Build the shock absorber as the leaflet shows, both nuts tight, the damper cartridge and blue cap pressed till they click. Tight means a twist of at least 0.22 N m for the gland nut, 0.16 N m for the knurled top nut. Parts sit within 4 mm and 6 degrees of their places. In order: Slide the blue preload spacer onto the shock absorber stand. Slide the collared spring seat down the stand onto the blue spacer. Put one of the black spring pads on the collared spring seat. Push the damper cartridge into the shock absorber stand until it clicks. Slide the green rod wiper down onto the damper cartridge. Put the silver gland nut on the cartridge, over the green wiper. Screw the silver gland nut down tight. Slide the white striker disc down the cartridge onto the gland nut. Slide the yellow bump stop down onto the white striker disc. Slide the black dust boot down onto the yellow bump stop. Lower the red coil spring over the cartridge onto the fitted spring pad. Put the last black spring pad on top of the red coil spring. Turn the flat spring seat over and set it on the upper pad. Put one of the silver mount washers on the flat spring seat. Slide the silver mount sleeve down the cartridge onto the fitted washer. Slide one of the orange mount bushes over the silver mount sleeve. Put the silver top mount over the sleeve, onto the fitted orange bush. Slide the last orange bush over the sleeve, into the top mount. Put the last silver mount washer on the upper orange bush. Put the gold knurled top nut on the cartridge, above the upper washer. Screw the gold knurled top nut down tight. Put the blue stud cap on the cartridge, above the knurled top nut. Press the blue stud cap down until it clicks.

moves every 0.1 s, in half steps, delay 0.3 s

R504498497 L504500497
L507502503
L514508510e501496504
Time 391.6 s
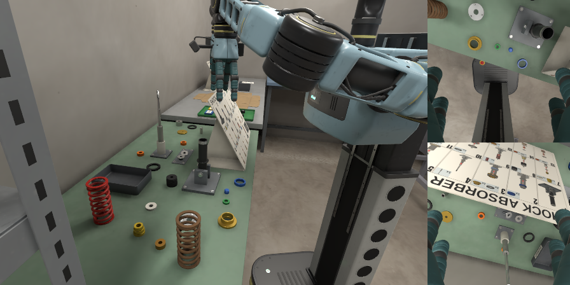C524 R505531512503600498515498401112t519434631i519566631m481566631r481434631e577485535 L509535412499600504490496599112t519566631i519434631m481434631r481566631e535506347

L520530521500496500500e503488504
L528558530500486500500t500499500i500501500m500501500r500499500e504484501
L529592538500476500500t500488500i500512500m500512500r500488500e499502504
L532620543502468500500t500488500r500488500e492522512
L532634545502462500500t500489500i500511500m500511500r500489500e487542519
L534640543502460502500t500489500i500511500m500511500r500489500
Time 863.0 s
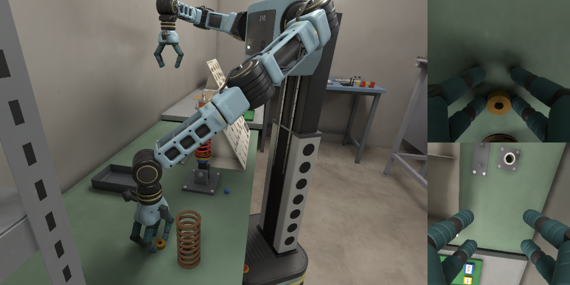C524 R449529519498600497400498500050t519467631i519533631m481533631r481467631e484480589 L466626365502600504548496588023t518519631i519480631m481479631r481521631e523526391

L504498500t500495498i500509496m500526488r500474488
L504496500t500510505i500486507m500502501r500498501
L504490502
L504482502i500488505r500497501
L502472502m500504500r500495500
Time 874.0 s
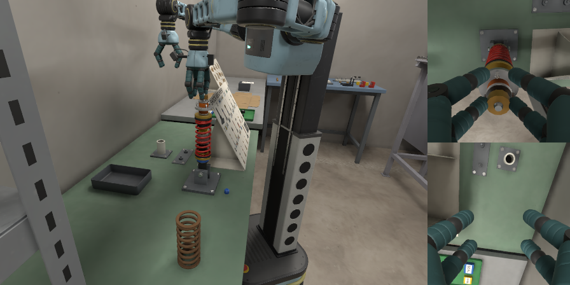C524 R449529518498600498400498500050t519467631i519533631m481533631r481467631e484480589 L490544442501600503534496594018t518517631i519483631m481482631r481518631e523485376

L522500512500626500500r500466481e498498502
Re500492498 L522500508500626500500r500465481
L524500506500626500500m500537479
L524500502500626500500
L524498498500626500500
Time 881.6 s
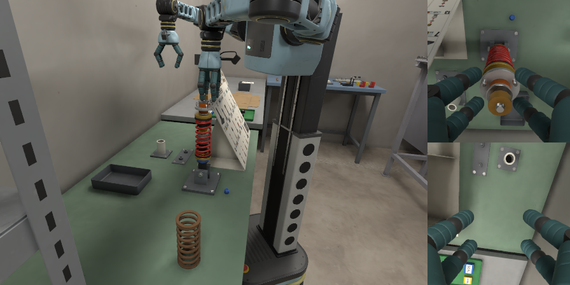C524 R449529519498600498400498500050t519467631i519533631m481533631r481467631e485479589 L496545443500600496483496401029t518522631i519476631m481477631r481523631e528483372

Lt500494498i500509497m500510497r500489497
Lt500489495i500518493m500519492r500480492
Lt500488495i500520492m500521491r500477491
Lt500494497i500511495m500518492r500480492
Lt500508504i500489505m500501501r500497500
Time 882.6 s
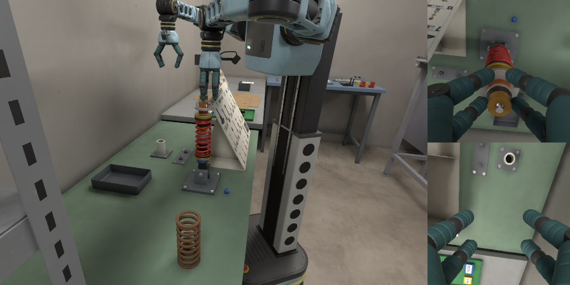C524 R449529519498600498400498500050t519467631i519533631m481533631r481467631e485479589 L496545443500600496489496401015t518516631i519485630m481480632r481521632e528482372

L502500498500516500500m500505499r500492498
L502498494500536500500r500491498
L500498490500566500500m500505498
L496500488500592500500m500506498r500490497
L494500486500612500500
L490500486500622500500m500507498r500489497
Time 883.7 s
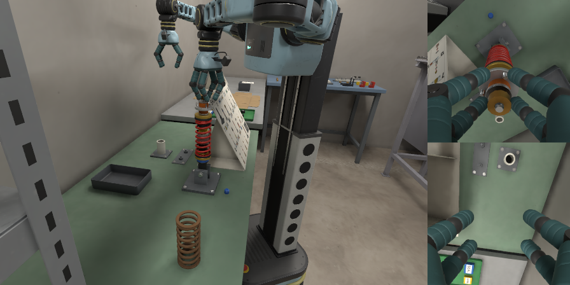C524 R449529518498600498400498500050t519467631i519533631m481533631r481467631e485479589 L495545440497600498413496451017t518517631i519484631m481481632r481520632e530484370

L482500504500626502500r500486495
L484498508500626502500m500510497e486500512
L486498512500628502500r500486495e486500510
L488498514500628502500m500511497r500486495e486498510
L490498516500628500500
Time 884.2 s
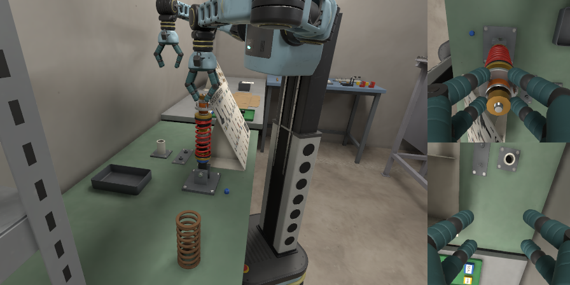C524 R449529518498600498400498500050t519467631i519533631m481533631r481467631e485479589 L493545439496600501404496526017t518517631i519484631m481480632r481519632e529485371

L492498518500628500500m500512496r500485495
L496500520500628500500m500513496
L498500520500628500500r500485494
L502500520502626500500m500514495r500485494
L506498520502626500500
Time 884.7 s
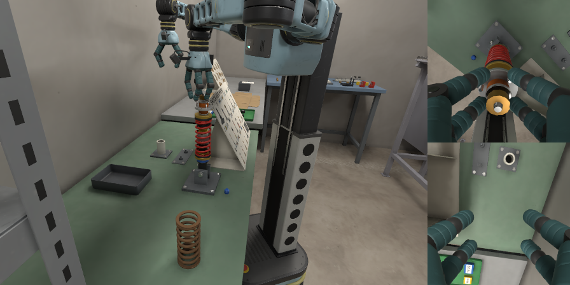C524 R449529519498600498400498500050t519467631i519533631m481533631r481467631e485479589 L491545440498600503457496590017t518517631i519484631m481480632r481519631e526485373

L508498520502626500500m500515495r500485494e490498508
L512498518500628500500m500516495r500484494
L514498516500628500500
L518498514500628500500m500517494
L520500512502626500500
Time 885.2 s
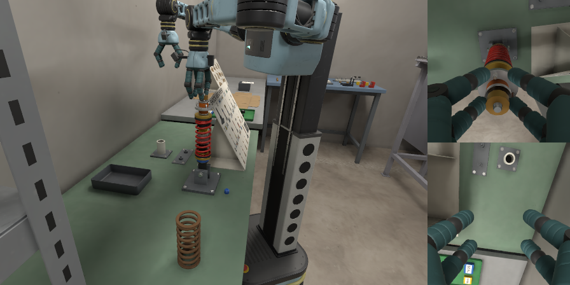C524 R449529519498600498400498500050t519467631i519533631m481533631r481467631e485479589 L490545442502600504549496587017t518517631i519484631m481480632r481518631e523486376

L520500508502626500500m500518494
L522500506502626500500m500519493
L522500502500626500500r500483494
L522500498500626500500m500519493e506496496
L522500496500626498500m500520492
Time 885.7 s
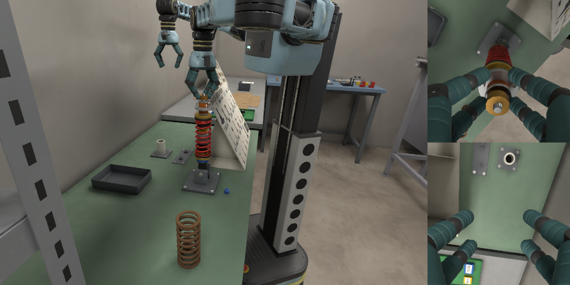C524 R449529519498600498400498500050t519467631i519533631m481533631r481467631e485479589 L491545445504600501598496520017t518517631i519484631m481480632r481518631e522487376

L522500492500626498500
L518500492500618500500m500520492r500482493
L516500490500604500500t500503500i500497500m500518492r500484493
L512498492500576500500t500511500i500489500m500510494r500492495
Lt500510500i500490500m500508495r500494495
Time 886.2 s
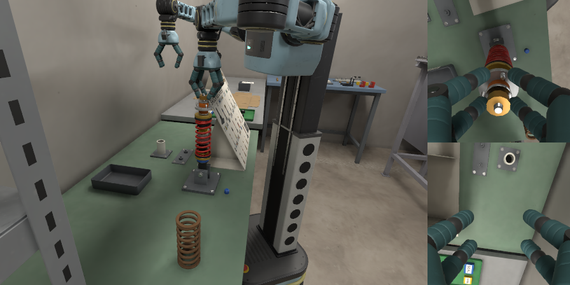C524 R449529519498600497400498500050t519467631i519533631m481533631r481467631e485479589 L493545445504600498579496439017t518517631i519484631m481481631r481519632e524487375

L504498498m500507496r500495496
Lm500505497r500496497
Lm500504498r500496498
Lm500502498r500497498
Lm500501499r500498499
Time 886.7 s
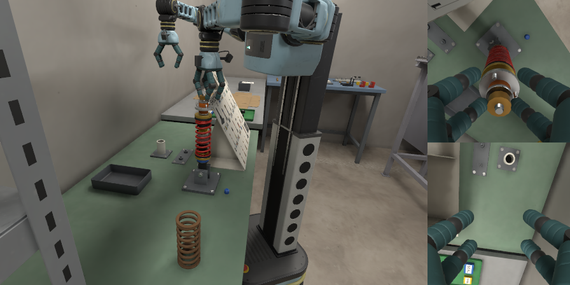C524 R449529519498600498400498500050t519467631i519533631m481533631r481467631e485479589 L494545445503600497555496417038t518527631i519473631m481481629r481521629e525487374

Lm500500499r500499500
Lm500499500r500501500
Lm500498501r500502501
Lm500497501r500502501
Lm500495502r500504501
Lm500495501r500504501
Lm500496501
Lr500502501
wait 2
L502500500500498500500
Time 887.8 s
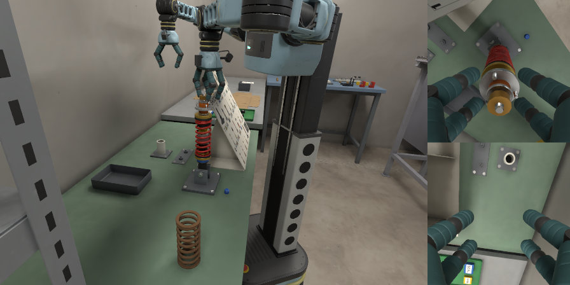C524 R449529519498600498400498500050t519467631i519533631m481533631r481467631e485479589 L494545445503600497555496417038t518527631i519473631m481473631r481527631e525487374

L500500502500480500500
L498500506500456500500
L494500508500426500500
L490500510500400500500
L486500508500384500500e488494512
L486500506500378502500
L484498504500376502500
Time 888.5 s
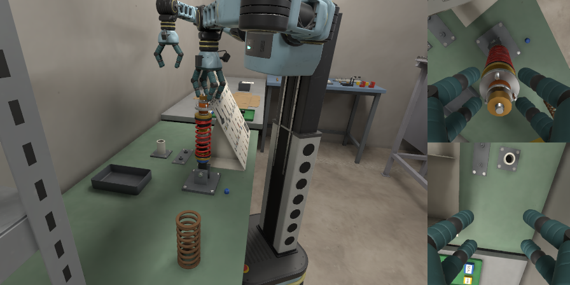C524 R449529519498600498400498500050t519467631i519533631m481533631r481467631e485479589 L494545445504600498570496429038t518527631i519473631m481473631r481527631e524487375

L484498500500374502500
L482498496500372500500
L484498492500372500500
L484498490500374500500
L488498486500374502500e504492498
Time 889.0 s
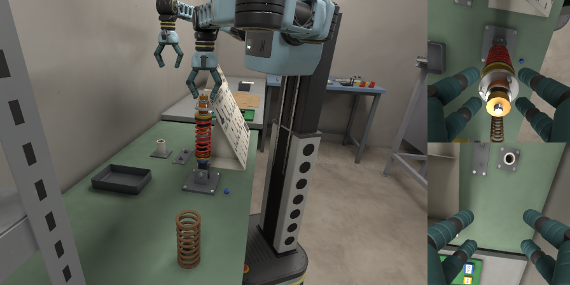C524 R449529519498600498400498500050t519467631i519533631m481533631r481467631e485479589 L491545445504600501600496502038t518527631i519473631m481473631r481527631e522486377

L490498484500374502500
L492498482500374502500
L494498480500374502500
L498500480500374500500
L502500480500372500500
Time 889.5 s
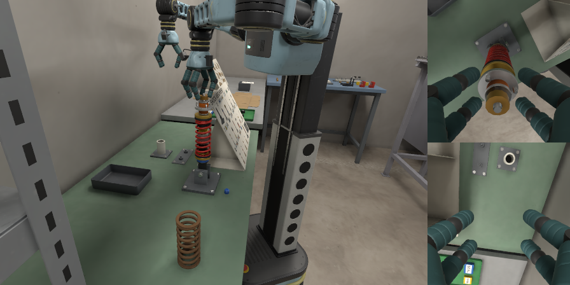C524 R449529519498600497400498500050t519467631i519533631m481533631r481467631e485479589 L490545443502600504557496582038t518527631i519473631m481473631r481527631e523486376

L504500480500372500500e516494486
L508500480500374500500
L512500480500374500500
L514500482498374500500
L516500486498374500500
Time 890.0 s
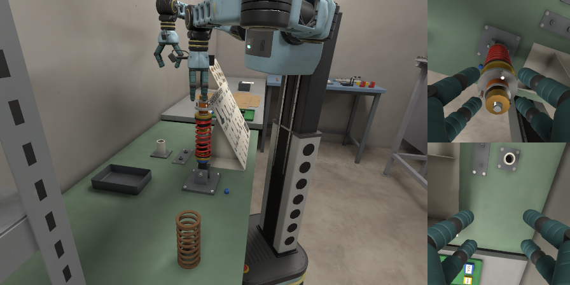C524 R449529519498600497400498500050t519467631i519533631m481533631r481467631e485479589 L490545440499600504482496598038t518527631i519473631m481473631r481527631e525486374

L518500490500374500500
L522500492500372500500
L524500496500372500500e512494490
L524500498500372500500e506492498
L522498502500374500500e504492498
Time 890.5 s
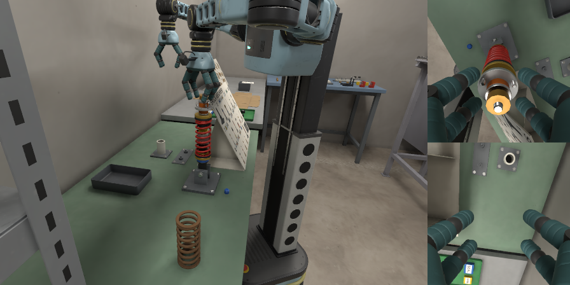C524 R449529519498600497400498500050t519467631i519533631m481533631r481467631e485479589 L492545439496600501414496551038t518527631i519473631m481473631r481527631e528485372

L522498504500374500500e502494500
L520498508500374500500e500492500
L518500510500374500500
L516500514500372500500
L514500516500376500500
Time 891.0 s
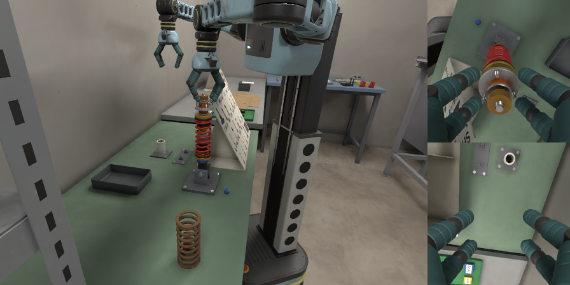C524 R449529519498600498400498500050t519467631i519533631m481533631r481467631e485479589 L495545440496600497409495460038t518527631i519473631m481473631r481527631e530484370

L512500516502386500500
L508500514502404500500t500494500i500505500m500505500r500495500
L506500510502434500500t500490500m500510500
Lt500495500i500505500m500504500r500495500
Lt500495500i500505500m500504500r500495500
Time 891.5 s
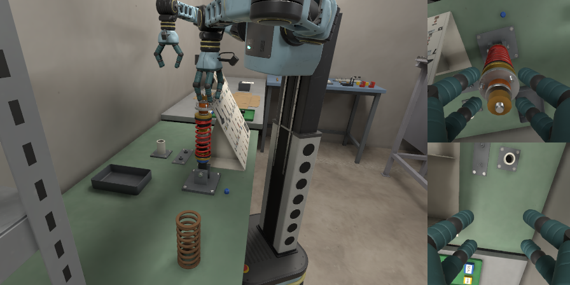C524 R449529519498600498400498500050t519467631i519533631m481533631r481467631e485479589 L496545442499600495461495408038t518527631i519473631m481473631r481527631e529483372

Li500505500m500503500r500495500
Lt500498499i500503499r500497499
Lt500494497i500510496m500511496r500488495
Lt500489495i500518493m500520492r500479492
Lt500489496i500517493m500521491r500478491
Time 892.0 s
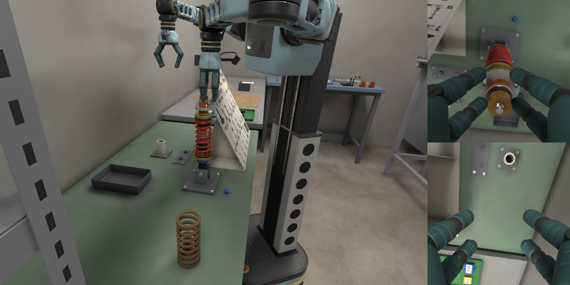C524 R449529519498600498400498500050t519467631i519533631m481533631r481467631e485479589 L496545443500600496489496401022t518518631i519480631m481480631r481522632e528483372

hold
Lt500499500i500502499m500518493r500481493
Lt500509505i500488506m500501501r500496501
Lt500509504
Lm500502501r500494500
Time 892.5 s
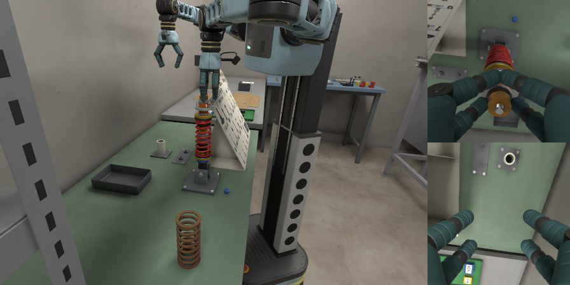C524 R449529519498600498400498500050t519467631i519533631m481533631r481467631e485479589 L496545443500600496489496401000t518508627i519495625m481482630r481520631e528483372

Lr500493499
Lm500504499r500492498
Li500499500m500505499r500492498
L502500500500504500500r500491498
L502500498500522500500
L502500494500544500500m500506498r500490497
L498500490500576500500r500489497
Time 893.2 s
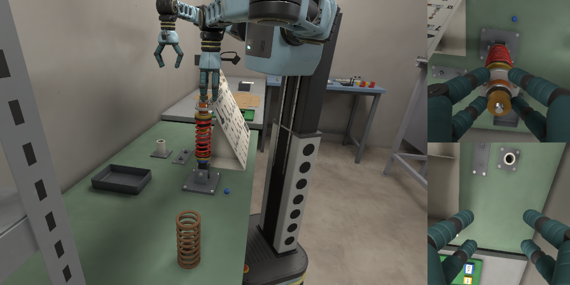C524 R449529518498600498400498500050t519467631i519533631m481533631r481467631e485479589 L496545443500600496489496401017t518517631i519484631m481481632r481521632e528483372

L496500486500600500500m500507498r500489496e510500492
L492500484500618500500m500507498r500488496e508496496
L490500484498626500500e506500496
L486498488498628500500m500508497r500487496e502502498
L484498492498630500500e498506500
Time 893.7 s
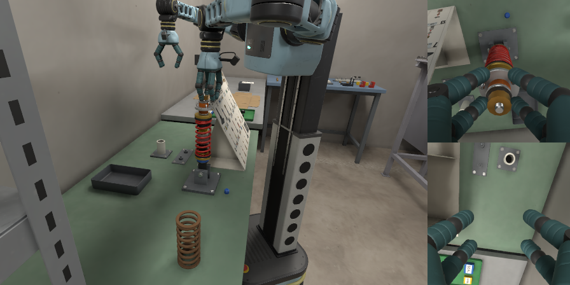C524 R449529518498600498400498500050t519467631i519533631m481533631r481467631e485479589 L496545442498600496450496413018t518517631i519483631m481481632r481520632e530484371

L484500494500630500500r500487495e496502504
L482500498500630500500m500509497r500486495e492504506
L484500502500630500500
L484498506500630500500m500510497r500486495
L484498508500630502500r500486495
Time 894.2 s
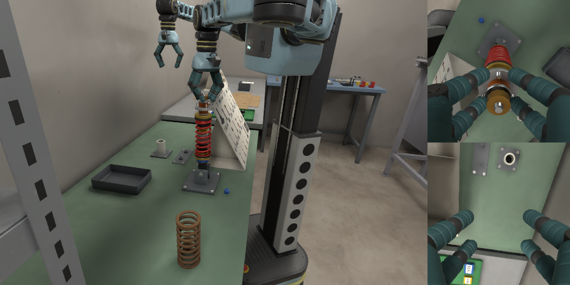C524 R449529518498600498400498500050t519467631i519533631m481533631r481467631e485479589 L495545440496600498404496473018t518517631i519483631m481481632r481519632e530484371

L486498512500630502500m500511496r500485495
L488500514500630502500m500512496r500485494
L490500516500630500500e484498512
L494498518500630500500m500513496r500485494
L498498520500632500500r500485494
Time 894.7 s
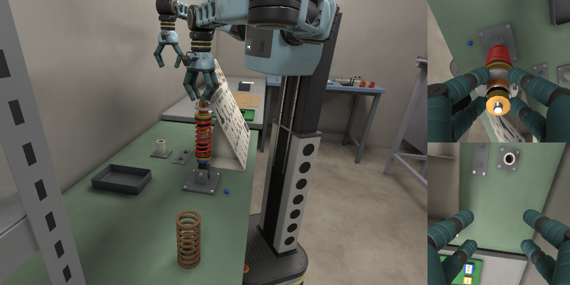C524 R449529518498600498400498500050t519467631i519533631m481533631r481467631e485479589 L492545439496600501417496556018t518517631i519483631m481480632r481519632e528485372

L502498522502632500500m500514495r500484494
L504498522502630500500
L508498520502630500500m500515495
L510500520500630500500m500516495
L514500518500630500500m500517494
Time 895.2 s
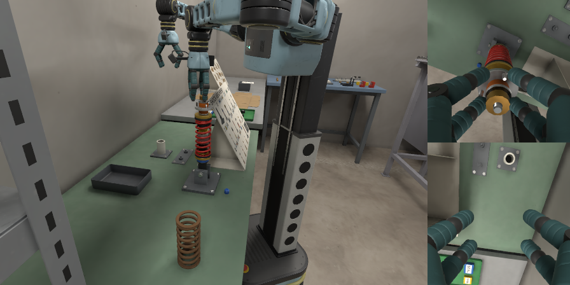C524 R449529519498600498400498500050t519467631i519533631m481533631r481467631e485479589 L490545441500600504500496600018t518517631i519483631m481480632r481518631e524486375

L516500516500628500500r500484494e492496508
L518500512502628500500m500518494
L520500510502628500500
L522500506500628500500m500519493
L522500504500628500500
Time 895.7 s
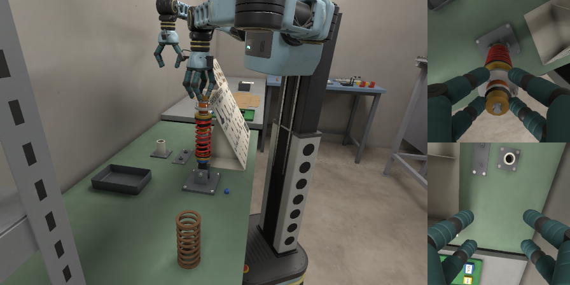C524 R449529519498600498400498500050t519467631i519533631m481533631r481467631e485479589 L490545443502600503571496570018t518517631i519483631m481480632r481518631e522486376

L522500500500628500500m500520493
L522500498500630498500r500483494
L522498494500630498500m500521492
L520498492500626498500e510500490
L518498490500614500500m500521492e512498490
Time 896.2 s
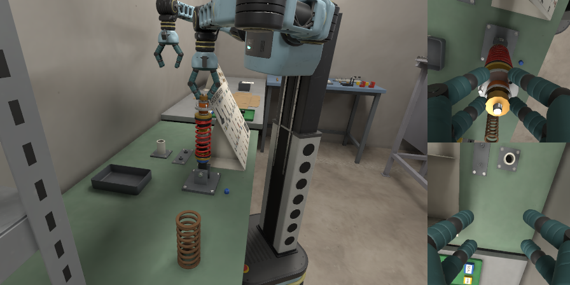C524 R449529519498600498400498500050t519467631i519533631m481533631r481467631e485479589 L492545445504600500600496491018t518517631i519483631m481480632r481518631e523487376

L514500490500598500500t500506500i500494500m500515493r500487494e510498492
L510500494500566500500t500510500i500490500m500509494r500493495
L506500498500538500500m500508495r500494495
L504498500m500506496r500495496
Lm500504497r500495497
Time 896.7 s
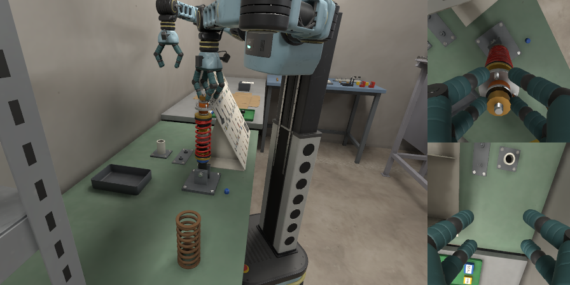C524 R449529518498600498400498500050t519467631i519533631m481533631r481467631e485479589 L494545445503600497562496421020t518518631i519482631m481481631r481519632e525487374

Lm500503498r500496498
Lm500501499r500497499
Lm500499500r500498499
Lm500498500r500499499
Lm500497501r500499500
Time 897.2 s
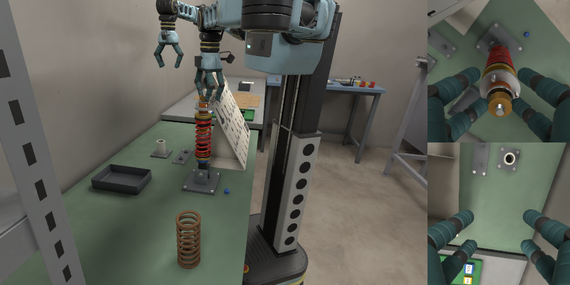C524 R449529519498600498400498500050t519467631i519533631m481533631r481467631e485478589 L495546445503600497548496412037t518527631i519473631m481481629r481522629e525487374

Lm500495502r500500501
Lm500494502r500501501
Lr500502501
Lm500497501r500502501
Lr500503501
L504500498r500503501
Lm500499500
hold
L502500500500498500500r500501500
L500500502500480500500
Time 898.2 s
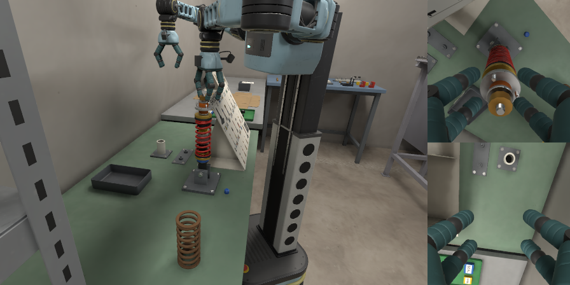C524 R449529519498600497400498500050t519467631i519533631m481533631r481467631e485478589 L495545445503600497548496412037t518527631i519473631m481474631r481526631e525487374

L498500506500456500500
L494500508500424500500
L490500510500398500500
L486498510500380500500
L484498508500372500500e488496512
L484498504500370500500e492492508
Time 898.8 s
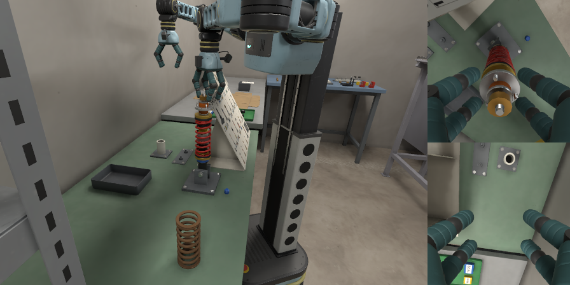C524 R449529519498600498400498500050t519467631i519533631m481533631r481467631e485478589 L494546445503600497564496423038t518527631i519473631m481473631r481527631e524487374

L482498500500368502500
L482498496500368502500
L482498494500368502500
L484500490500368500500
L486500488500366500500
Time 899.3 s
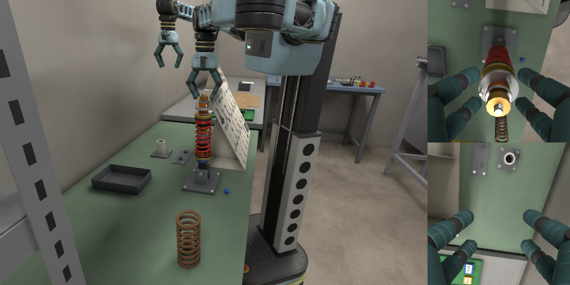C524 R449529519498600497400498500050t519467631i519533631m481533631r481467631e485479589 L491545445504600501600496506038t518527631i519473631m481473631r481527631e522486377

L490500484500366500500e508494492
L492500482500368502500
L494498480500368502500
L498498478500368502500
L502498478500368500500
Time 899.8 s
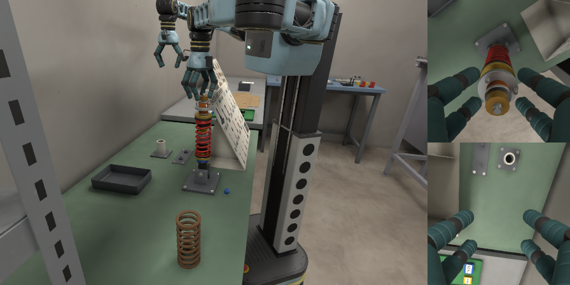C524 R449529519498600497400498500050t519467631i519533631m481533631r481467631e485479589 L490545443502600504557496582038t518527631i519473631m481473631r481527631e523486376

L506500478500368500500
L508500480500366500500
L512498482498366500500e514494488
L516498484500368500500e516492488
L518498486500368500500e516492488
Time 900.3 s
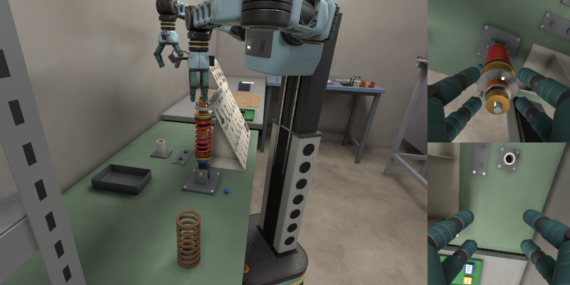C524 R449529519498600497400498500050t519467631i519533631m481533631r481467631e485479589 L490545440498600504480496598038t518527631i519473631m481473631r481527631e525486374

L520498488500368500500e514496490
L522500490500368500500e512498492
L524500496500368500500e508494496
L524500500500366498500
L524500504500366498500
